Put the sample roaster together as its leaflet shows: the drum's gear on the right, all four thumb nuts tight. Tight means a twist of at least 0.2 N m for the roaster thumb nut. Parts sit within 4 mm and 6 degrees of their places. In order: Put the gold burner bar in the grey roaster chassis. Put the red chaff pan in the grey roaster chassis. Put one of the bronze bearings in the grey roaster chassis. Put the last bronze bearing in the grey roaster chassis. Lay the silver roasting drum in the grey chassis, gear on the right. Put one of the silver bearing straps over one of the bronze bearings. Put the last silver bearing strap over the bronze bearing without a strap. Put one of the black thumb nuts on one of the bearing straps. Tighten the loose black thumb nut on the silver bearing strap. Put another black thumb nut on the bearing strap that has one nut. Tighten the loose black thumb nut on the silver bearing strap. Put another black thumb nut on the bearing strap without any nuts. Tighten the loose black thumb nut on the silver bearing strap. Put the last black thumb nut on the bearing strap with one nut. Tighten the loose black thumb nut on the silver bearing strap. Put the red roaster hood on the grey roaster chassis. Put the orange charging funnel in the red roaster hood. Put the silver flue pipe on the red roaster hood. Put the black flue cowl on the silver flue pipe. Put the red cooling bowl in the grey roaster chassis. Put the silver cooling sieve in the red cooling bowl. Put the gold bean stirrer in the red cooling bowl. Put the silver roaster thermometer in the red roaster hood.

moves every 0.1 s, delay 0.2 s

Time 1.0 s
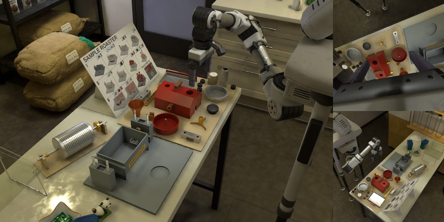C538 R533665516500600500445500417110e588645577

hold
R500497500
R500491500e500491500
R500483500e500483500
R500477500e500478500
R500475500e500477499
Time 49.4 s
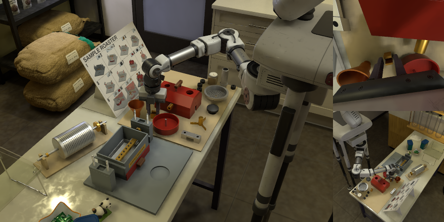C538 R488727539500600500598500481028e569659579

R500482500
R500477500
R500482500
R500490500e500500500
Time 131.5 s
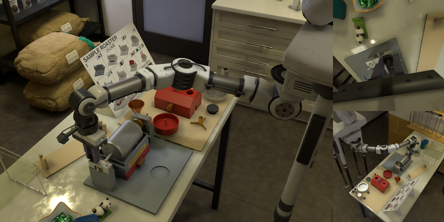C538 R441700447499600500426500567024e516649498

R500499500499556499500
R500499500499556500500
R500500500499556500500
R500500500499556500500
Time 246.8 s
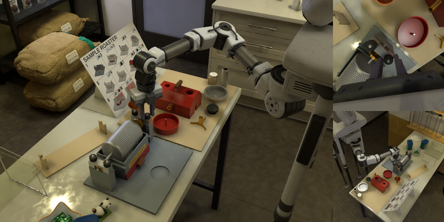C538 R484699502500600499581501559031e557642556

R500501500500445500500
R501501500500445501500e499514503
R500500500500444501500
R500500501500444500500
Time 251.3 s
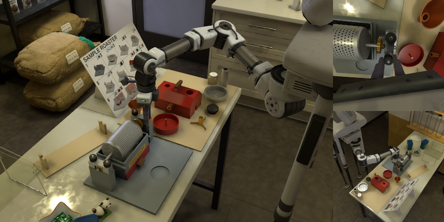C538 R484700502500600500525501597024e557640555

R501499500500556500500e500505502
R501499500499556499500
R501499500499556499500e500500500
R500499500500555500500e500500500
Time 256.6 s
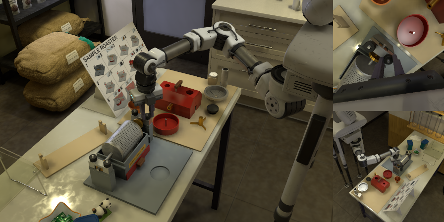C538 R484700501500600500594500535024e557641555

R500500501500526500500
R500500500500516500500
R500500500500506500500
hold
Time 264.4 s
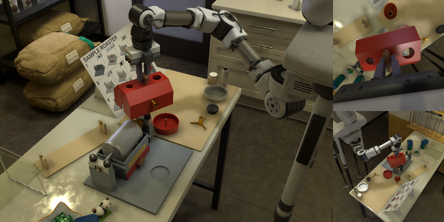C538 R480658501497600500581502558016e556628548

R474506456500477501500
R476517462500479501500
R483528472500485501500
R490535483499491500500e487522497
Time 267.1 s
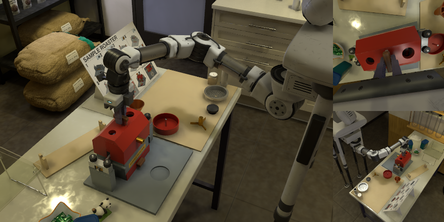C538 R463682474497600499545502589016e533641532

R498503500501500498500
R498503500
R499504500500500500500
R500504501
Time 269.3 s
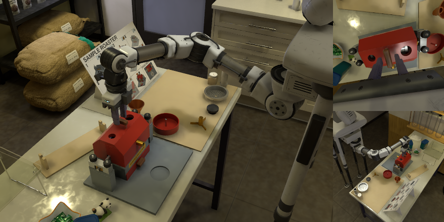C538 R462679475499600500545501589034e532640530

R504501546500487500540
R505513555500484500540
R506521559500483500540
R506524560500483500536e524511530
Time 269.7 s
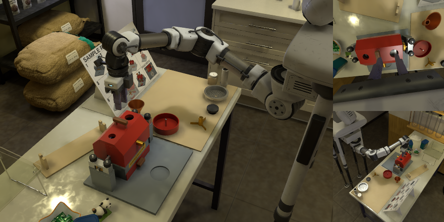C538 R463673487500600500533500594038e537638536

R506527559500483500500e526507527
R507529558501483500500e524513525
R507533556501484500500e522519523
R507538552500485500500
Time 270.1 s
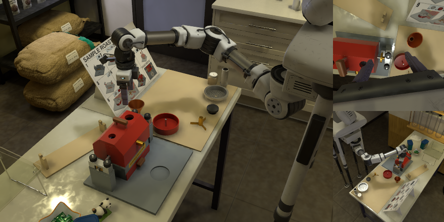C538 R466683513500600499508501600088e548643549

R506540543500488500500
R504538533500491500500
R502529519500494500500
R500520507
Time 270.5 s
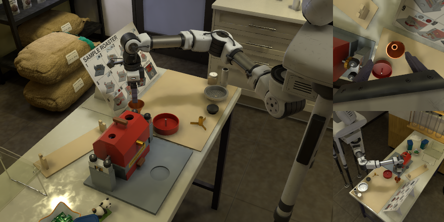C538 R470699535500600499486500599088e557652558

R500510501
R500503500501500500500
hold
hold
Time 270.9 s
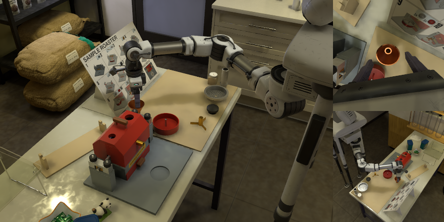C538 R470709540500600499480501598088e558657560

R500508499
R499515498
R499518499
R499515499
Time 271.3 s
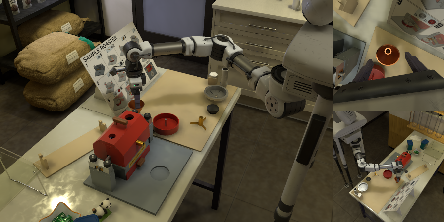C538 R470710540500600500480500598088e558657560

R499509500
hold
hold
R500500500500500500460
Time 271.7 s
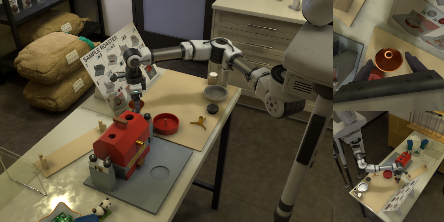C538 R470716540500600500480500598088e558660560

R500500500500500500460
R500500500500500500460
hold
R500500500500500500460
R500500500500500500460
R500500500500500500490
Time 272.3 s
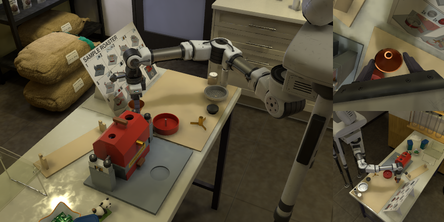C538 R470716540500600500480500598072e558660560

R500500500500500500490
R500500500500500500490
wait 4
R500494500
R500485499
R500470498
R500458496
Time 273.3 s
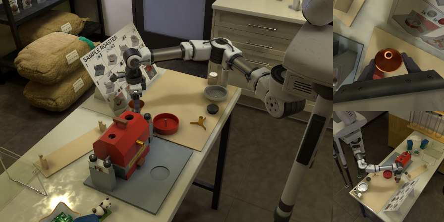C538 R470716540500600500480500598071e558660560

R499449488500498500500
R497446480500497500500
R495448471500496500500
R494453464500495500500
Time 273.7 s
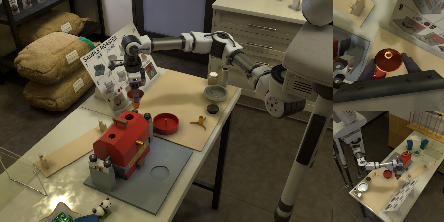C538 R469699538500600500479500598071e557651558

R493458458500494500500
R493463454500494500500
R492469450500493500500
R491474448500492500500
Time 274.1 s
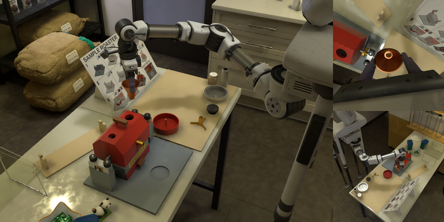C538 R467678523500600500472500596071e550640550

R491477445500492500500
R491478443500492500500
R491481443500492500500
R490485444500492500500
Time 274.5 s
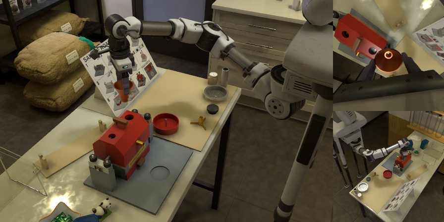C538 R463666500500600500461500592071e540634538

R490493444500492500500
R492502446500493500500
R494515459499495500500
R495525474499496501500
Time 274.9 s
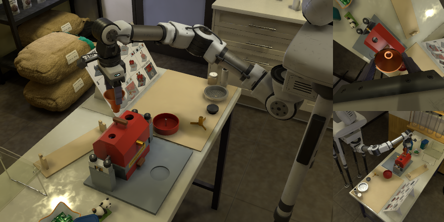C538 R458659475500600500450500587071e530630520

R497525488
R499519496
R500512499
R500508500
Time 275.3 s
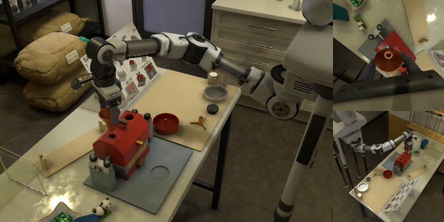C538 R456668462500600500445500584071e525634514

R500505501
hold
hold
R500499500
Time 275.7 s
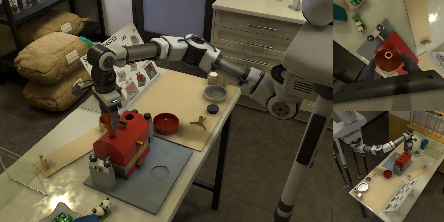C538 R456672462500600500445500583071e525636516

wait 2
R500500500
R499502500
R499504500
R500505500
R500507500e497507501
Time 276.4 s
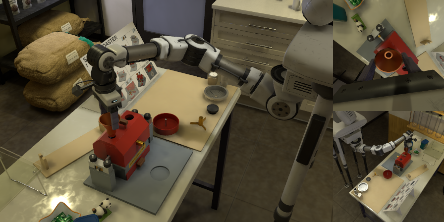C538 R456672462500600500445500584071e525636516

R500509500
R500509500
R500507501
R500504501
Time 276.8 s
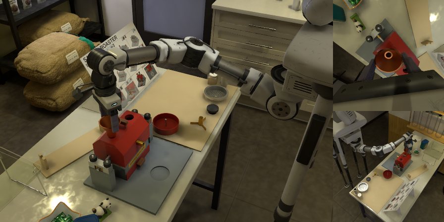C538 R456676462500600500445500584071e524639516

hold
hold
R500501500501500500518
hold
hold
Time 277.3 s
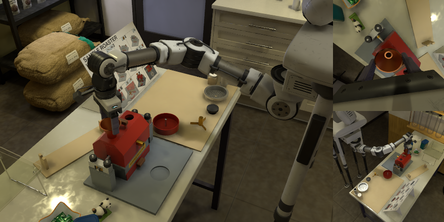C538 R456677462500600500445500584071e524640517

hold
hold
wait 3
R500493500
R501485501
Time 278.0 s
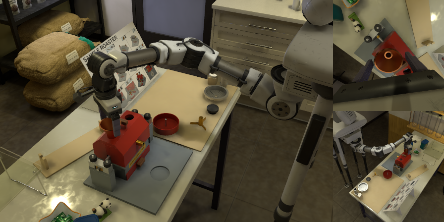C538 R456678462500600501445499584089e524639517

R508479509
R516477519500501500460
R527484533500501500460
R536493544500501499460
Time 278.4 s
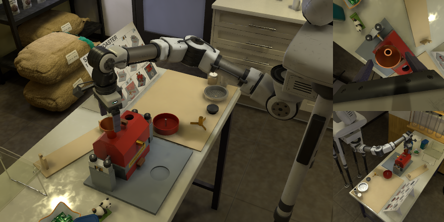C538 R457672463500600501445499584089e526637517

R540499549499501499469
R540502548
R540506548500501499500
R540509548
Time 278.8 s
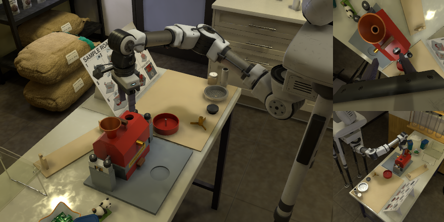C538 R471668481499600500446499584050e538634536

R541511548500501499500
R542512549500502499500e555502535
R541512549e558500530
R541511549500501499500
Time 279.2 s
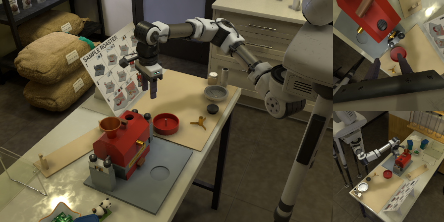C538 R489671501499600500448500585048e558637554

R541511548500501499500e558507521
R541512546500501500500e562499514
R541511546500501500500
R541510547500501499500e558509507
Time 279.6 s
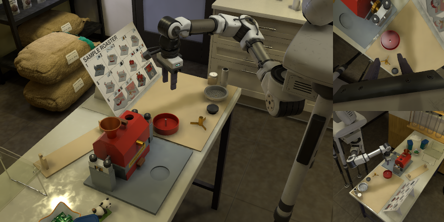C538 R507676522500600500449500586048e584639566

R540511547500502499500e559501500
R540512546e556503497
R540512546500501500500e551511496
R539513548500501500500e548506491
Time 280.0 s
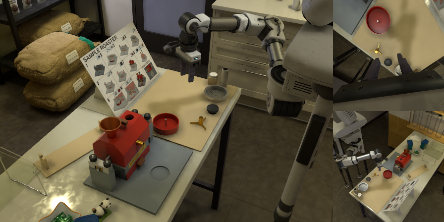C538 R525681542500600500451500587048e610641568

R539513549e546498486
R540512549500501499500
R540512548500502500500
R539515547
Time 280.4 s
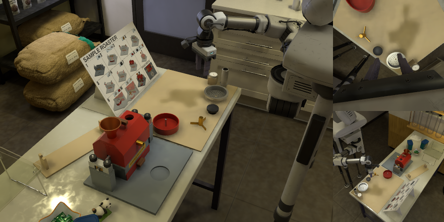C538 R543687563500600500452500588048e633643564

R538516547501501499500
R537517545501501499500
R534519541
R529520535500501500500
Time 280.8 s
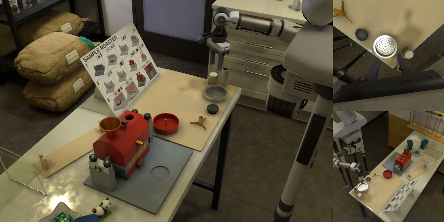C538 R561693584500600500454500589048e647649559

R518517523
R509513511501501500500
R503507503
hold
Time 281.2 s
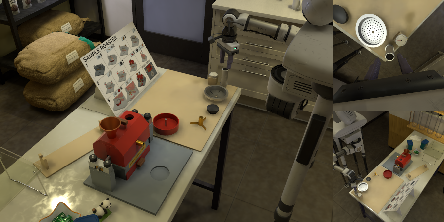C538 R573701598500600499455501589048e653655557

R500500500
hold
R500501500
R499505500
R499510500
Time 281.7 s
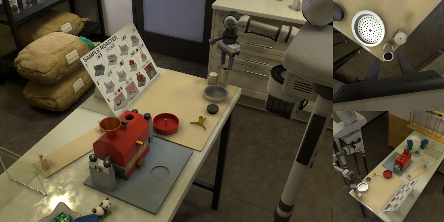C538 R574703599500600500456500590048e653656556

R500516499
R500520499
R500518499
R500513500
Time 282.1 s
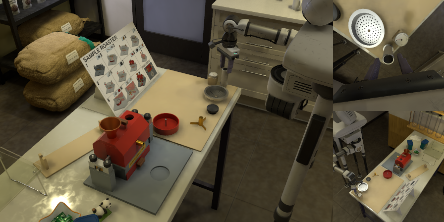C538 R574708599500600500456500590048e654658556

R500506500
hold
hold
R500500500500500500460
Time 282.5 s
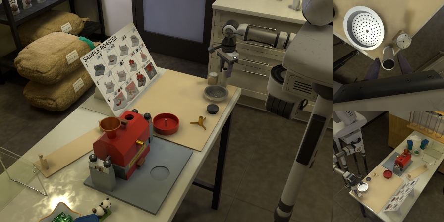C538 R574713599500600500456500590048e654661556

R500500500500500500460
R500500500500500500460
hold
hold
R500500500500500500468
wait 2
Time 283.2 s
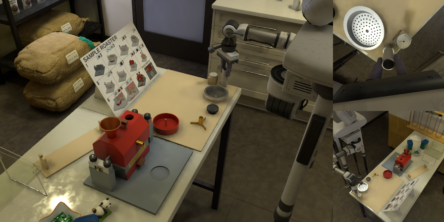C538 R574713599500600500456500590031e654661556

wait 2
R500493501
R500484501
R499468499
R497453496
R490447488e490466500
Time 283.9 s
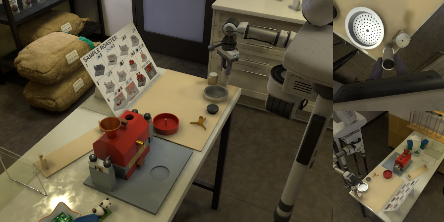C538 R574710599500600500456500590031e654659556

R482449479499499499500e487458498
R471460468e483464500
R463473460500499500500e479476504
R458484456500498500500e475482507
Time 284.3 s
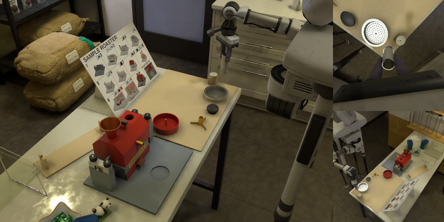C538 R570688594500600500455500589031e650645556

R457489455
R457489455500499501500e467493512
R458489455500498501500e464495512
R458490454e460488508
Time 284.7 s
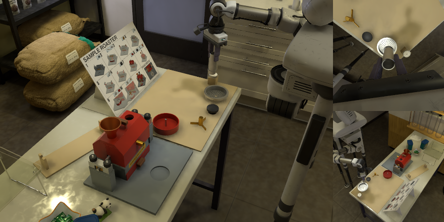C538 R552679576501600500453500588031e639635559

R458489453499499500500
R458488453499499500500
R458488454500498500500e451491503
R458489456e447498503
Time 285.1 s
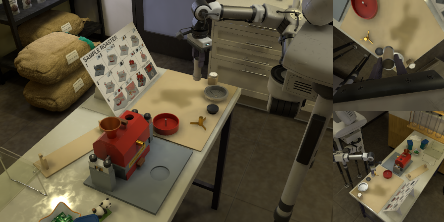C538 R533675556500600500452500587031e622630563

R457489457500499501500e443504501
R457489456500499501500e444499495
R458490454500498500500e446491487
R459490454e444498486
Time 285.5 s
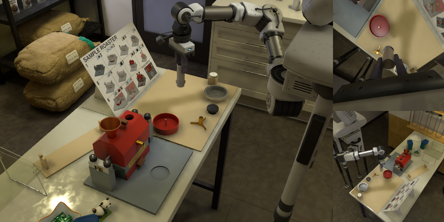C538 R514670536500600500450500587031e598628564

R459489455500498501500e444504484
R458489456
R458489455500499500500
R458489453500499501500
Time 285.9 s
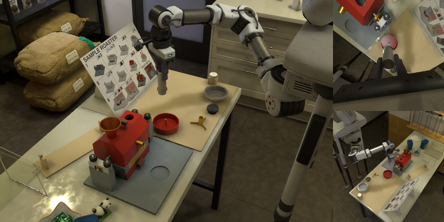C538 R496665516501600500448500585031e573627558

R459491454500498501500
R463498460
R470506468
R482513481
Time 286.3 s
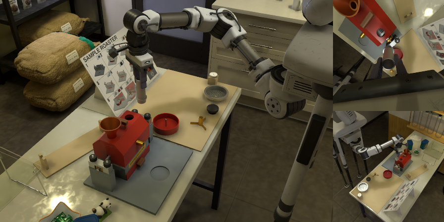C538 R477661497501600500446500584031e551624543

R492516493
R498514499
R500511500
R500506501
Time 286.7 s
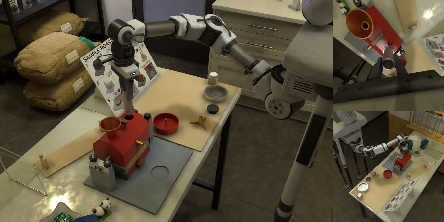C538 R468665487500600500446500584031e542626535

R500502501
hold
hold
R501501500
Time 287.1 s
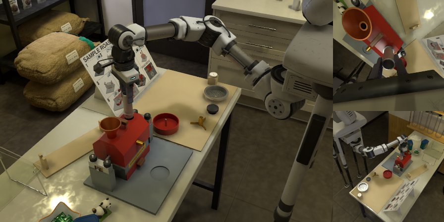C538 R468668487500600500446500584031e542628536

R501502500
R501503500499500500500
R500505500
R500507499
R501508499
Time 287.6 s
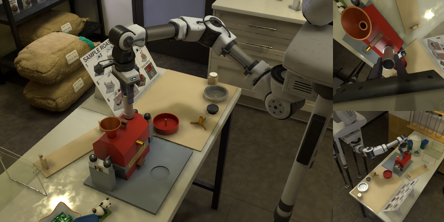C538 R469669487500600500446500584031e542628536

R501508500
R500507500
R500505500
hold
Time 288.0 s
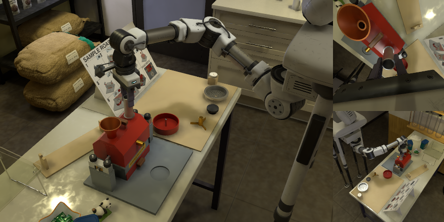C538 R469673487500600500446500584031e542629537

hold
R500501500500500500518
hold
hold
hold
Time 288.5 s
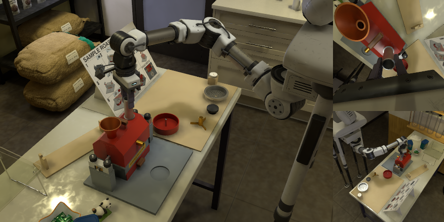C538 R469674487500600500445500584031e542630538

R500500500
hold
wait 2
R500493500
R501486501
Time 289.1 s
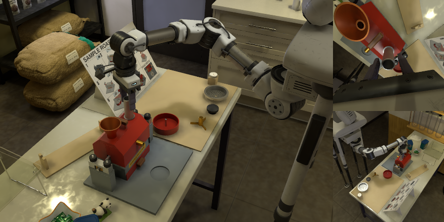C538 R469674487500600500445500584049e542630538

R505478504
R512476508
R524486517500501500500
R535501526500501500521
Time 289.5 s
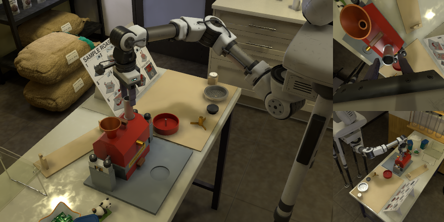C538 R470668488500600499445500584049e543628537

R541515532500502500500
R543525532
R544529531500502499500
R545529531
